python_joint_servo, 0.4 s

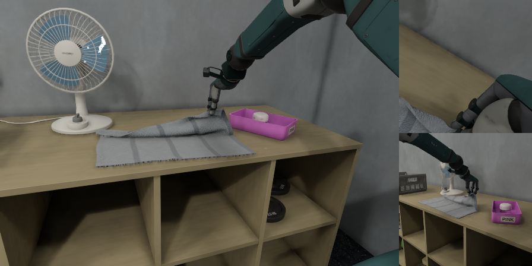R joints 3 46 72 19 13, 800 -10 773, 13 13 -98, 97 -23 10, 0, tips 16 36 126, 22 52 126, 3 52 126. Torso joints 399. Camera 14 336 993, 88 -34 -34, -35 -94 4
arm.servo_j([0.044, 0.795, 1.252, 0.335, 0.234])
arm.gripper.move(0.000)
arm.move_thumb(0.016, 0.036, 0.126)
arm.move_index(0.022, 0.052, 0.126)
arm.move_middle(0.003, 0.052, 0.126)
torso.move(0.399)

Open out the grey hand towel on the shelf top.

arm.servo_j([0.067, 1.118, 0.762, 0.543, 0.000])
arm.move_thumb(0.020, 0.073, 0.109)
arm.move_index(0.018, 0.028, 0.115)
arm.move_middle(0.005, 0.040, 0.120)
